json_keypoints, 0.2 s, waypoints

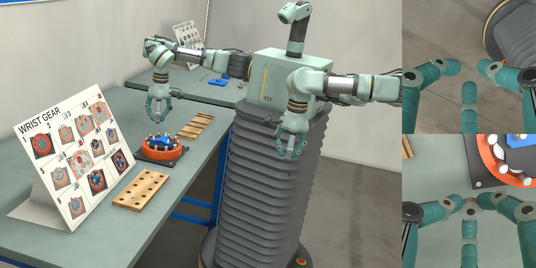R 375 -371 96, 0 0 -100, 90 -43 0, 19, tips 0 -15 146, 16 9 146, -16 10 146. L 409 165 141, 0 0 -100, -16 -99 0, 21, tips 0 18 146, 16 -9 147, -16 -9 147. Base. Camera 1569 496 676, -80 -45 -39, -52 84 11
{"right": {"points": [374.6, -371.1, 215.6, 356.9, -362.7, 95.6, 392.3, -379.6, 95.6], "thumb": [0.0, -15.5, 146.1], "index": [16.0, 8.8, 146.5], "middle": [-16.2, 10.0, 146.1]}, "left": {"points": [409.5, 164.7, 261.0, 406.2, 144.7, 141.0, 412.7, 185.3, 141.1], "thumb": [0.0, 18.4, 146.3], "index": [16.0, -9.4, 146.6], "middle": [-16.3, -8.9, 146.6]}, "base": [0.0, 0.0, 0.000]}

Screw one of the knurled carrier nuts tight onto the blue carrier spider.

{"right": {"points": [404.8, -320.4, 220.3, 392.6, -317.4, 100.3, 416.5, -323.5, 100.3], "thumb": [0.0, -1.8, 139.1], "index": [-3.8, -0.5, 135.5], "middle": [1.7, 0.6, 136.1]}, "left": {"points": [409.6, 165.0, 260.7, 406.2, 144.8, 140.7, 412.7, 185.2, 140.7], "thumb": [0.0, 18.0, 146.2], "index": [16.0, -9.4, 146.1], "middle": [-16.8, -9.3, 146.4]}, "base": [0.1, 0.0, 0.001]}
